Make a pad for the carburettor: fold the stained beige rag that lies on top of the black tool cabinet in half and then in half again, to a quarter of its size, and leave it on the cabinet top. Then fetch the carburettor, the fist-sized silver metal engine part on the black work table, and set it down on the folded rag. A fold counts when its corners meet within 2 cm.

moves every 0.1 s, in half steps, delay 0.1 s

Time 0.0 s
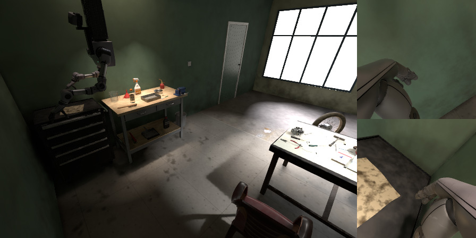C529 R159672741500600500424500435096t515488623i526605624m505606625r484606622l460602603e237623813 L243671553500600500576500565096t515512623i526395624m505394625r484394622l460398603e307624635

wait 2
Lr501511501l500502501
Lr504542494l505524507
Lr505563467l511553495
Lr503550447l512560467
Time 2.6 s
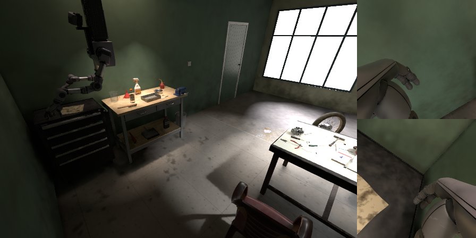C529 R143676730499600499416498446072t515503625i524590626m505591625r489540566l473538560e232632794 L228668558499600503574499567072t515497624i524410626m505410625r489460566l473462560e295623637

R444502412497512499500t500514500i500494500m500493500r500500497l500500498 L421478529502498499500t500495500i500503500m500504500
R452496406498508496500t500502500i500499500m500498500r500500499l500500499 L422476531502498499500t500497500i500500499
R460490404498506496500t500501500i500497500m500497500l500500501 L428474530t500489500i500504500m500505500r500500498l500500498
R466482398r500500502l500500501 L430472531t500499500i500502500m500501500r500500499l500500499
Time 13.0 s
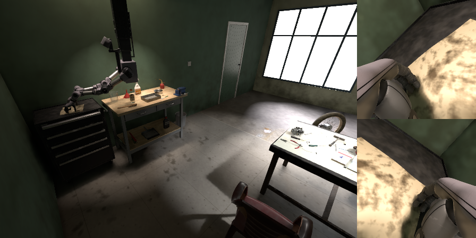C529 R163709719500600500410500457059t515509625i524584626m505584625r489540566l473538559e254652770 L185709674501600500590499543059t515490624i524416625m505417625r489460566l473462560e282653712

hold
Ri500500499m500499500 Lt500498500i500502500m500501501
Rt500504499i500496499m500495500 L502508501t500495500i500505500m500504500
Rt500504500i500495500 Lt500495500m500505500
Rt500504500i499495501m500495501 Lt500495500i500505500
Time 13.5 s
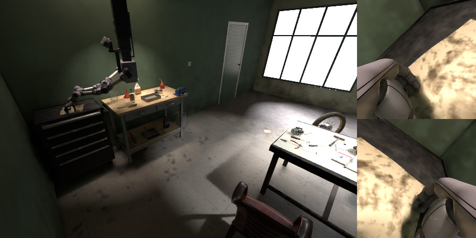C529 R163709719500600500410500457056t515511624i524582625m505581625r489540566l473538559e254652770 L184709673500600500590500543054t515488624i524419625m505419625r489460566l473462560e282653712

Rt500505500i500495500m500495500 Lt500496500i500505500m500504500
Ri500495500m500495500 Lt500496500m500504500
Rt500504500i499495500m500495500 Lt500496500i500505500m500504501
Rt500504500i500495500m500495500 Lt500496500m500504501
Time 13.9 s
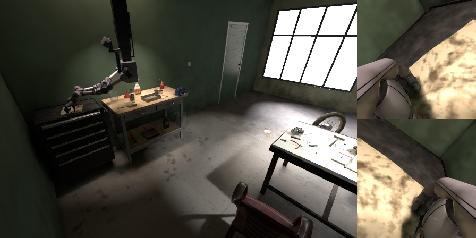C529 R163709719500600500410500457046t515515624i523577625m505575625r489540566l473538559e254652770 L184709673500600500590500543045t515483624i523423625m505424625r489460566l473462560e282653712

Rt500504500i500495500m500495500 Lt500496500i500505500m500504500
Rt500505500i499495500m500495500 Lt500496500i500504500m500505500
Ri500495500m500496500 Lt500496500i500504500m500504500
Rt500505500i500495500m500495500 Lt500496500i500504500m500504500
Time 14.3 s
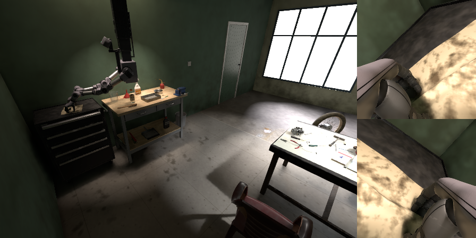C529 R163709719500600500410500457035t515520624i523571625m505568625r489540566l473538559e254652770 L184709673500600500590500543034t515479624i523428625m505430625r489460566l473462560e282653712

Rt500505500i499494500m500495500 Lt500496500i500504500m500504500
Rt500505500i499495500m500496500 Lt500495500i500504500m500504500
Rt500505500i499494500m500495500 Lt500495500i500504500m500504500
Rt500505500i499494500m500495500 Lt500495500i500504500m500504500
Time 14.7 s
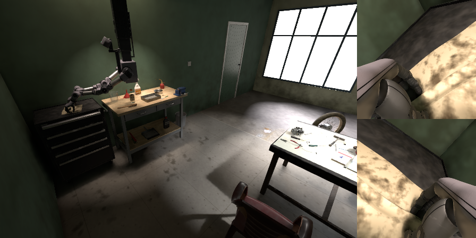C529 R163709719500600500410500457025t515524625i522565626m505564625r489540566l473538559e254652770 L184709673501600500590499543027t515475625i522432625m505434625r489460566l473462560e281653712

Rt500505500i499494500m500495500 Lt500495500i500504500m500504501
R505508504t500506500i499494500m500495500 L506508501t500495500i500504500m500504501
Rt500506500i499494500m500495500 Lt500495500i500504500m500504500
Rt500506500i499494500m500495500 Lt500495500i500504500m500505500
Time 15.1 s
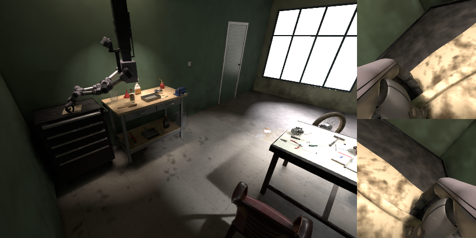C529 R163709719500600500410500457013t515530625i521558626m505557625r489540566l473538559e254652770 L184709673501600500590499543016t515470625i522437625m505440625r489460566l473462560e282653712

Rt500506499i499493499m500495500 Lt500495500i500504500m500505500
Rt500506500i499493499m500495500 Lt500495500i500505500m500505500
Rt500505500i499494499m500495500 Lt500494500i500504500m500505500
Rt500505500i500495499m500495500 Lt500494499i500504500m500505500
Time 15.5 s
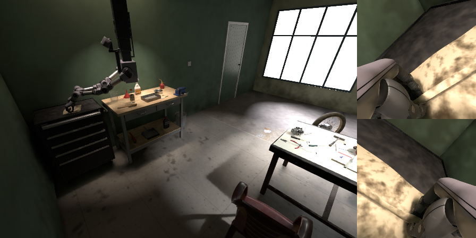C529 R163709719500600500410500457001t515536625i521552626m505551625r489540566l473538559e254652770 L184709673501600500590499543005t515464625i521442625m505446625r489460566l473462560e282653712

Rt500504499i500497499m500498499 Lt500494499i500505500m500505500
Rt501508498i500494498m500497498r500500499l500500499 Lt500494499m500505500
Rt501510497m500496498r500500497l500500497 Lt500494500i500505500m500503500
Lt500498499i499506499m500500499
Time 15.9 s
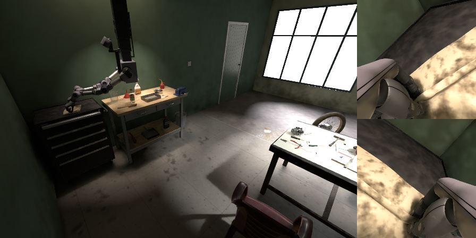C529 R163709719500600500410500457000t515536625i521551626m505550625r489540566l473538559e254652770 L184709673501600500590499543000t515462625i521446626m505450626r489460566l473462560e282653712

R505498503r500500497l500500497 L505498503i499507499
R504482502r500500497 L505482503t501491497i500504498m500504498r500500499
R506458501503500495500l500501498 L506458505502500496500t501488497i500503498m500506498r500500497l500500498
R510438502505500489500r500501498 L510438507503500493500m500505499
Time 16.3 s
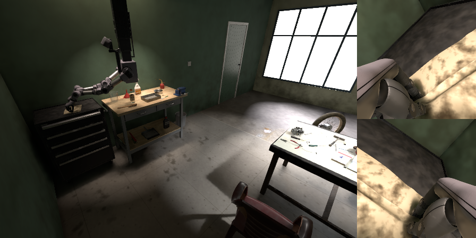C529 R164705719503600501410503458000t515536625i521551626m505549626r489540561l473538555e254652770 L186705674502600501590498543000t514464626i521450625m505450625r489460565l473462559e282654713

R521430508508500484500r500501498l500501499 L523432513506500487500r500500497l500500497
R536434517513500477500l500501499 L537436520509500480500t501487497i500503499r500500497
R545440521515500472500r500501499 L547442522512500475500m500504498r500500497l500500498
R547448522515500467500 L549448523512500475500r500499498l500500498
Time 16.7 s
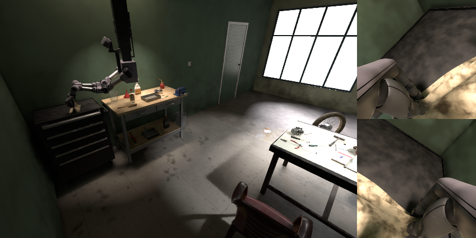C529 R170692722515599507411516458000t515536625i521551626m505549626r488541559l473539554e254650768 L192692677512599506589487543000t514464626i521450626m505450626r489460561l473462556e282653714

R547460522515500467500 L547460522512502475500m500505498r500499498l500499498
R545472521515500469500 L546474524512502475500
R539484516512500475500 L540482519510500478500r500499499l500499499
R531490515510500478500 L531490515509500482500t501487496
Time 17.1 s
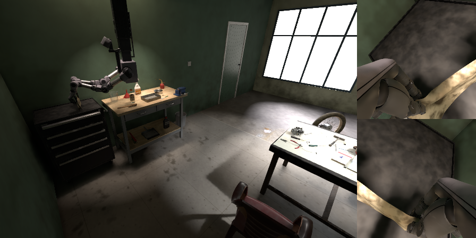C529 R182684727538591518417542462000t515536625i521551626m505549626r488542559l472539554e252645767 L204684683531594515585466540000t514463626i521449626m505450626r488459559l473461554e281652716

R520496509507500486500 L517496510505500489500
hold
hold
hold
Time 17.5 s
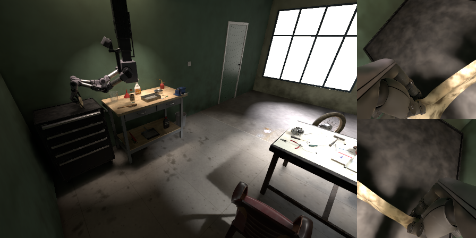C529 R185683729543588520420548463000t515536625i521551626m505549626r488542559l472539554e252644767 L206684684535592517583461539000t514463626i521449626m505450626r488458559l473461554e280652716

hold
hold
hold
hold
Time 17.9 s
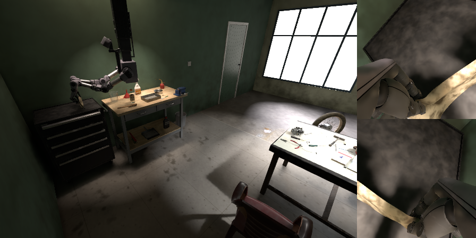C529 R184683728543588520420548463000t515536625i521551626m505549626r488542559l472539554e251644767 L206684684535592517583461539000t514463626i521449626m505450626r488458559l473461554e280651716

hold
R487510494497500507500 L488510492497500505500
R475522488492500516500 L476522486494500513500
R464528483489500524500 L464526483491500518500
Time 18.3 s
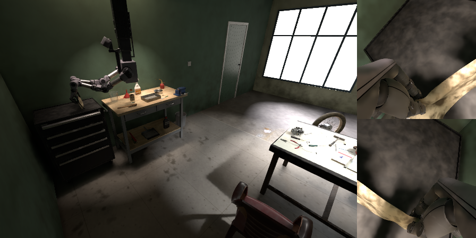C529 R182685728540590519419544462000t515536625i521551626m505549626r488542559l472539554e252644767 L204685683532593515584464540000t514463626i521449626m505450626r488458559l473461554e280651715

R458528480486498529500 L456530481490500522500
R455534479486500529500 L453534478488500525500
R455542479486500529500 L453542478488500525500
R460548481487500527500 L458548480490500522500
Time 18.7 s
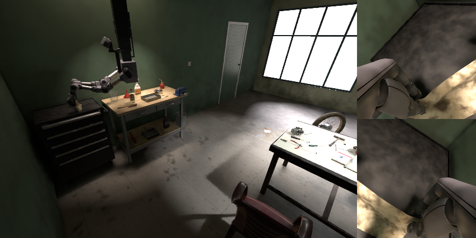C529 R172692723521597510412524459000t515536625i521551626m505549626r488542559l472539554e253648768 L194692678517598508589481542000t514463626i521449626m505450626r488458559l473461554e281652714

R462554482487500527500 L460552481490500522500
R462554482487500527500 L461552479490500522500
R463550485487500527500 L463548480490500522500
R467536485487500523500 L467534485491500520500
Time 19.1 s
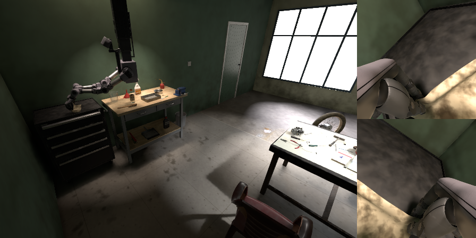C529 R163703719502600502410503457000t515536625i521551626m505549626r488542559l472539554e254650769 L185703674503600501591497542000t514463626i521449626m505450626r488458559l473461554e281652712

R473522487489500519500 L472520489492500516500
R476510489491500518500 L476508489493498514500
R482508491493500514500 L479504488494500513500
R491504496496500509500 L489504495
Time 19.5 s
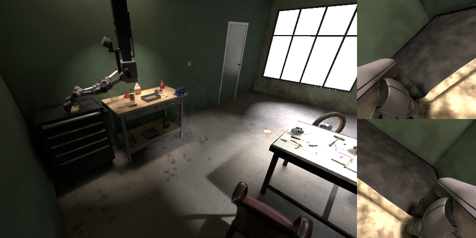C529 R157707716488599494410487458000t515536625i521551626m505549626r488542559l472539554e253650770 L179707671491600496590510542000t514463626i521449626m505450626r488458559l473461554e280650711

R496502498 L496502498
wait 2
Rm500497498 Lm500504498
Rt501501499i500504501m500506500r500499502l500499501 Lt501497499i500495501m500495500r500501502l500500501
Rt500485500i502521502m500522501r500499505l500499504 Lt501514500i502481502m500483501r500501505l500501504
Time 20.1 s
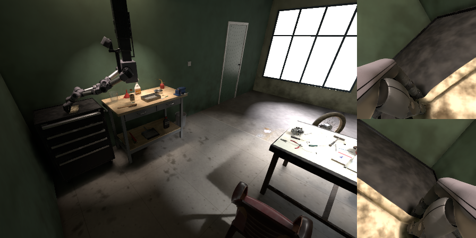C529 R156707715485599493411484458000t515536625i521551626m505549626r488542559l472539554e253651770 L178708671489599495590512542000t514463626i521449626m505450626r488458559l473461554e279649710

Rt500474499i503532500m500532500r500498506l500499505 Lt501527499i503470500m500465501r500501507l500501505
Ri503528498m500524499r500499505l500499504 Lt500527499m500473499r500501505l500501504
Rt500485499m500515499 Lt500516498i501487498m500484498
Rt500492499 Lt500507499i501492499m500495498l500500501
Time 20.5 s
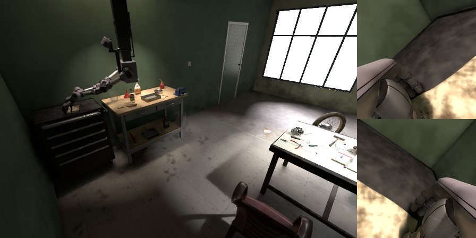C529 R156707715485599493411484458048t515515625i523578626m505578626r489540565l473538558e253651770 L178708671489599495590512542048t515485625i523423627m505421627r489460565l473462559e280649710

Rt501494500 Lt500502499
hold
Rm500501500 Li500499500
hold
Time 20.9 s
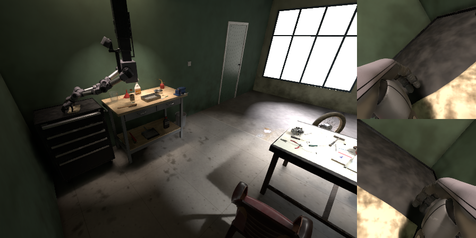C529 R156707715485599493411484458062t515507624i524584625m505584625r489540566l473537559e253650770 L178708671489599495590512542060t515491624i524416626m505416625r489460566l473462559e280649710

R500500500t500499500 L498498499
R496500498499500502500t500501500 L496498498499500502500
R493498497 L493496497498500504500
R491494496498500504500 L493494497
R489488495t500502500 L489488495498498504500
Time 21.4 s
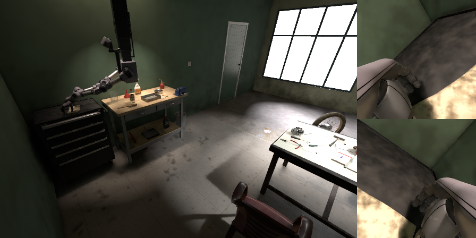C529 R155707715485599493411483458062t515507624i524584625m505584625r489540566l473537559e251649770 L176707670488599494590513542060t515491624i524416626m505416625r489460566l473462559e279647709

R489482495498500504500 L489482495
R490470498498500504500 L493472497498500504500
R496462500t500501500 L496462498499502502500
R503454504504494497500 L504454502501504498500
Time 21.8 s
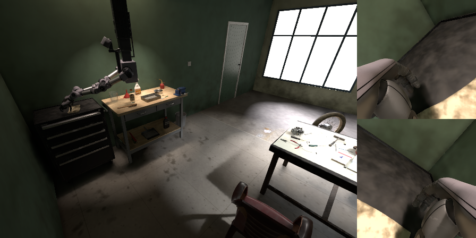C529 R153703714482598492411481458061t515508624i524584625m505584625r489540566l473537559e251647770 L174703669486599493589516542060t515491624i524416626m505416625r489460566l473462559e278646709

R510454507510488494500 L508448502501506494500
R516470512515482492500 L516462503502510492500
R523492517519476489500 L522482504502514490500
R525506518519472487500 L525498503503516488500
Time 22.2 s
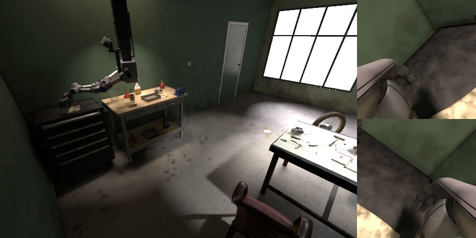C529 R155694716486599497415487450060t515509624i524584625m505584625r489540566l473537559e252649770 L176693670489599494592513538060t515491624i524416626m505416625r489460566l473462559e280649710

R525508516519470487500 L522500504503516488500
R524508516518470486500 L522502506502518490500
R526510515515470487500 L523504508502518490500
R526510515515470487500 L521504508502518492500
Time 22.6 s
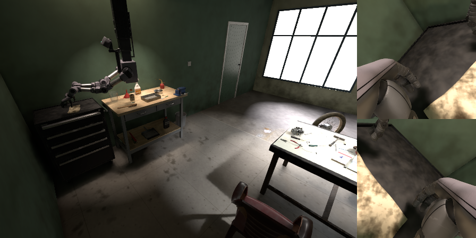C529 R161696720495599509427502431060t515509624i524584625m505584625r489540566l473537559e251648771 L182693671496600497596505526060t515491624i524416626m505416625r489460566l473462559e281651710

R525510512512468488500 L520504509502518492500
R526506510510466489500 L520504509503520493500
R526504510508466488500 L520504509503520495500
R525502507505468489500 L520502509503518495500
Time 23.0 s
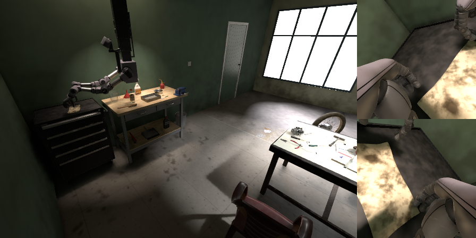C529 R167698723500598518447515416060t515509624i524584625m505584625r489540566l473537559e249648772 L187694673502600499599498512060t515491624i524416626m505416625r489460566l473462559e282654709

R524500509504466491500 L519500511503520495500
R524500509504466491500 L519500511502520496500
R525500507502466490500 L519500511504520497500
R525498507502464492500 L516498512504522497500
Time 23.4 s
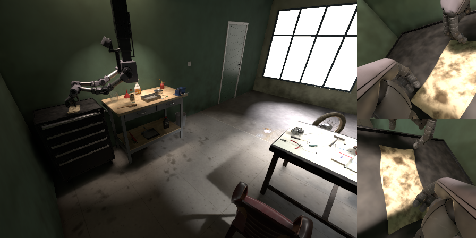C529 R173698725502598522472521407060t515509624i524584625m505584625r489540566l473537559e248647773 L191694675505600499600495497060t515491624i524416626m505416625r489460566l473462559e284656708

R523496507499464493500 L516496512501522498500
R522494504499466493500 L519498511501522498500
R522494506497466492500 L517498510503522499500
R522492506496464494500 L517498510503522499500
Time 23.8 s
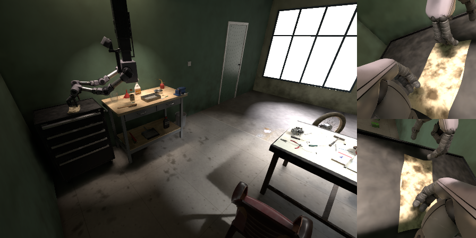C529 R178697726501597522499522403060t515509624i524584625m505584625r489540566l473537559e247646773 L195694678506600499598494480060t515491624i524416626m505416625r489460566l473462559e285658708

R520492505494466495500 L516496512503520499500
R522492506494468495500 L516496512502520501500
R520490505494468495500 L515494509501522503500
R519490502492466494500 L517494510501522503500
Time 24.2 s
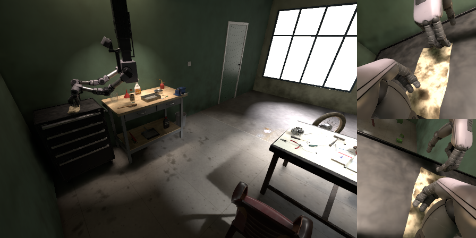C529 R183696727499598518526518405060t515509624i524584625m505584625r489540566l473537559e246646774 L199693681506600500593495464060t515491624i524416626m505416625r489460566l473462559e287659707

R518488504489466495500 L516496512502522501500
R519490507489468495500 L516496512502522501500
R518492504491468496500 L515494509501520503500
R516488503490466498500 L515494509501522503500
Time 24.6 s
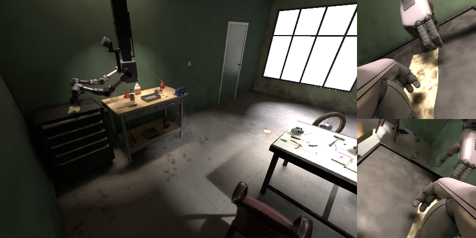C529 R187693728498599511550510414060t515509624i524584625m505584625r489540566l473537559e245645775 L202692683504600500586497449060t515491624i524416626m505416625r489460566l473462559e288661706

R516488503490468498500 L515494509501522503500
R515490505491470496500 L515494509501520503500
R514492504493474497500 L514496507499516502500
R508494502495486497500
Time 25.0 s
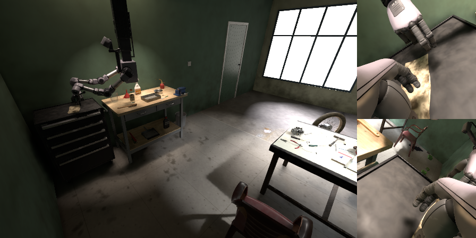C529 R190691728498600503570503428060t515509624i524584625m505584625r489540566l473537559e243643776 L206691685501600499577499436060t515491624i524416626m505416625r489460566l473462559e289662706

hold
hold
hold
hold
B502506495
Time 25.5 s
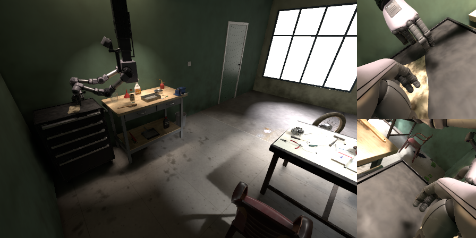C529 R192690728499600500574500433060t515509624i524584625m505584625r489540566l473537559e243642776 L207690686501600499574499433060t515491624i524416626m505416625r489460566l473462559e289662706

B506516487
L499498497500502500500 B511527478
L500498496 B514537470
B518545463
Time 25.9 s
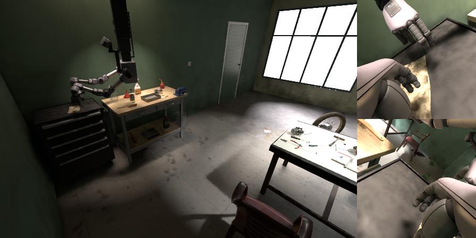C529 R190690727500600500571500430060t515509624i524584625m505584625r489540566l473537559e243642772 L204690684501600499571499430060t515491624i524416626m505416625r489460566l473462559e287662701

R500500500 B521553456
B523557452
B525559451
B525560451
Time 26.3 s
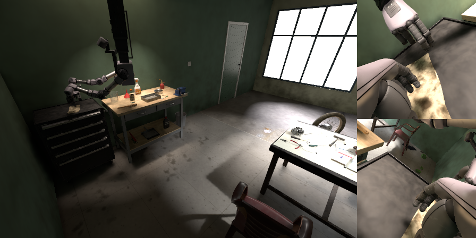C529 R185690722499600500560500420060t515509624i524584625m505584625r489540566l473537559e245642758 L193690677501600499560499420060t515491624i524416626m505416625r489460566l473462559e276662679

B523556453
B521553456
B519548460
B516539468
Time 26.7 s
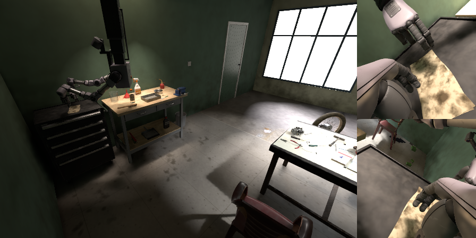C529 R181690719499600500550500413060t515509624i524584625m505584625r489540566l473537559e244642748 L182690673501600499550499413060t515491624i524416626m505416625r489460566l473462559e267662667

B511529476
B507518485
B503508493
hold
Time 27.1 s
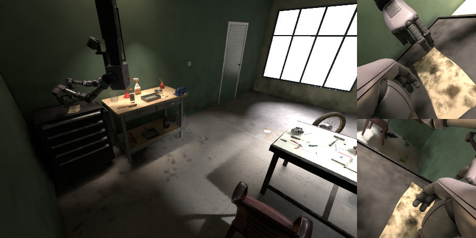C529 R177690716500600500543500410060t515509624i524584625m505584625r489540566l473537559e243642741 L175690671500600499543499410060t515491624i524416626m505416625r489460566l473462559e259662658

hold
hold
hold
hold
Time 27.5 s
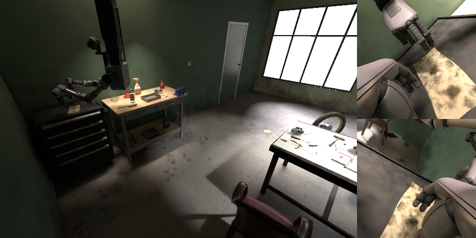C529 R177690717500600500543500410060t515509624i524584625m505584625r489540566l473537559e243642741 L175690671500600499543499410060t515491624i524416626m505416625r489460566l473462559e259662658

hold
R508504490 L495504516
R517506481 L490506536
R528512469 L487510553
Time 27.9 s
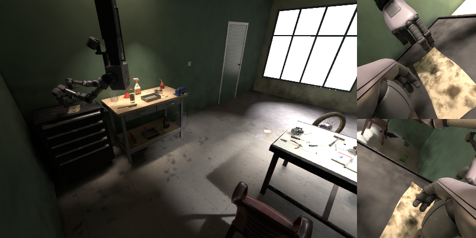C529 R178690716500600500543500410060t515509624i524584625m505584625r489540566l473537559e244643740 L175691672500600499543499410060t515491624i524416626m505416625r489460566l473462559e259662659

R532516462 L483516565
R534522460 L483522567500498500500
R532530460502498500500 L483528567
R526546467 L485544551
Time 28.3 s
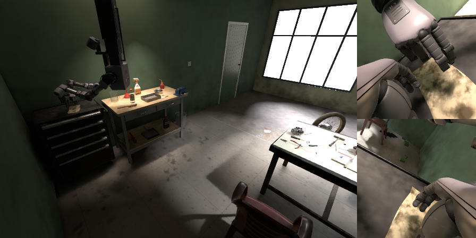C529 R184694708499600500543501410060t515509624i524584625m505584625r489540566l473537559e250652735 L171694685501600499543499410060t515491624i524416626m505416625r489460566l473462559e257658666

R515558477 L489558529
R506554490 L495554514
R502542494 L498540506
R500528498 L498530500
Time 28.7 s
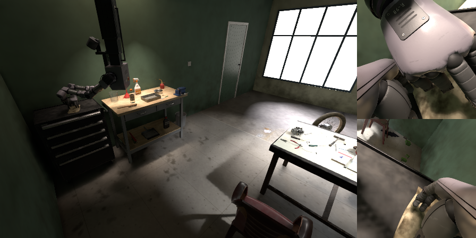C529 R188705703500600501543501410060t515509624i524584625m505584625r489540566l473537559e253655731 L169705693501600499543499410060t515491624i524416626m505416625r489460566l473462559e256655669

R500518500 L498520498
R500510500 L500510498
hold
L502504500
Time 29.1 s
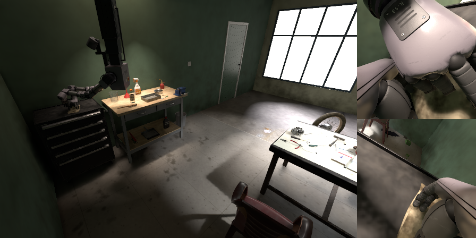C529 R188709703500600501544501410060t515509624i524584625m505584625r489540566l473537559e253655732 L169709694500600499543499410060t515491624i524416626m505416625r489460566l473462559e256655669

R502506502
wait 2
Rt500503500i500497500m500498500 Lt500496501i500502500m500502501
Rt500505500i499495500m500495500 L502506498t500494501i500505500m500505501
Rt500505500 Lm500505500
